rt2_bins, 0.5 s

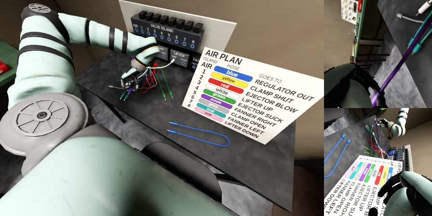R 363 -271 292, 33 -9 -94, 25 97 0, 13, tips 14 22 90, 14 58 91, 5 36 62. L 289 337 140, -54 -27 -80, 45 -89 -1, 2, tips 14 -28 90, 15 -48 91, 6 -38 53. Base. Head 30 56. Camera 98 36 539, 41 28 -87, 50 -87 -4

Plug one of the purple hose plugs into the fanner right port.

0 128 128 128 128 128 128 214 128 128 128 128 128 128 128 128 128 156 80 125 128 126 182 254 128 128 128 128 128 128 128 128 128 128 128 128 128 128
